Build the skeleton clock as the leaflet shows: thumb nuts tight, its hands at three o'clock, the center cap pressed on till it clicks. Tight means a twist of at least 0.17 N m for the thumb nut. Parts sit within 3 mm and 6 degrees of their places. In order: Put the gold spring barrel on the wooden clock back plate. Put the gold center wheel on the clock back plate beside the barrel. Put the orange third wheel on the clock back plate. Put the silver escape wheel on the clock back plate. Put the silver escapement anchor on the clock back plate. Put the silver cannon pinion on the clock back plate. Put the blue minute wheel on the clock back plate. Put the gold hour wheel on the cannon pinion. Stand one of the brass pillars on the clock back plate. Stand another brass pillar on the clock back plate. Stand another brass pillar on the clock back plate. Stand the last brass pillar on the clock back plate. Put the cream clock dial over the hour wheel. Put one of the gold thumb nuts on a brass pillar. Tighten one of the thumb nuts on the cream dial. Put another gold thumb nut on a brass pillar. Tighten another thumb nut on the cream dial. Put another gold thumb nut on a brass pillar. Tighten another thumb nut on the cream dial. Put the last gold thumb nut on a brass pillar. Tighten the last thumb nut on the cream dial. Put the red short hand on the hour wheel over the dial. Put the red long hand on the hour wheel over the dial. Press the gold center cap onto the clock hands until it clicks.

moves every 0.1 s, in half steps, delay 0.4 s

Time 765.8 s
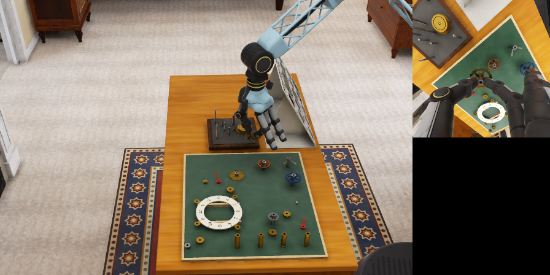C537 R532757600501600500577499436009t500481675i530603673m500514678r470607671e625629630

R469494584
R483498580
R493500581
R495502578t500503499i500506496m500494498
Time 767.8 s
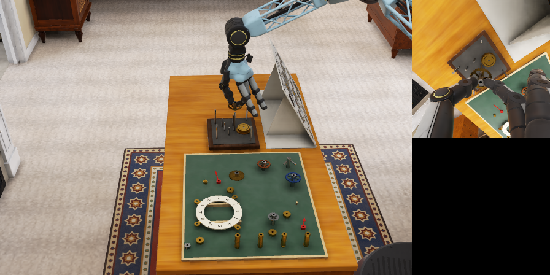C537 R521758643501600500578500437010t500481676i530608670m500515678r470611668e626646644

hold
hold
R497504499
hold
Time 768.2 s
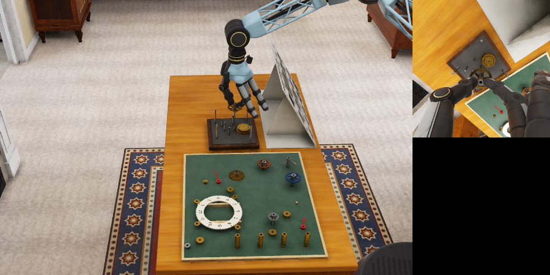C537 R521759643501600500578500437010t500481676i530615665m500515678r470611668e625646644

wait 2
R496504500
R496506500
R497508499
R497510499
R497510499
hold
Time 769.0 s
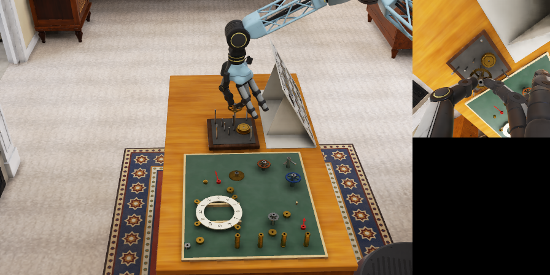C537 R521760643501600500578500437010t500481676i530615665m500515678r470611668e625647644

R498508501
R498508501
hold
hold
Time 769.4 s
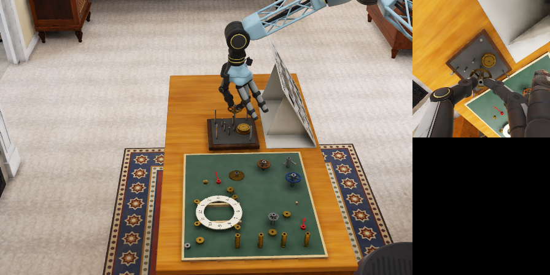C537 R521761643501600500578500437010t500481676i530615665m500515678r470611668e625647644

hold
R498510501
R498518501
R498524501
